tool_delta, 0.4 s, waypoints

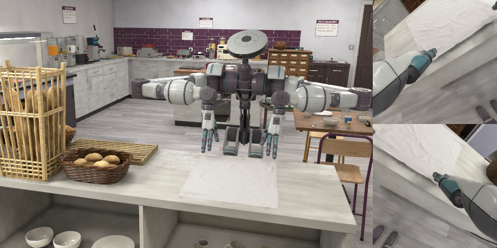R 142 622 1930, 8 94 32, -23 33 -92, 34, tips 73 128 92, 38 177 119, 7 187 129. L 468 621 1853, 7 95 31, 23 -32 92, 35, tips 73 -128 92, 38 -177 120, 6 -189 127. Camera 1599, 0 27 96, 100 -1 0

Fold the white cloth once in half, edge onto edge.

R496587416475500501501t500500500i500500500m500502497 L496406414525500500499t500500500i500500500m500499498
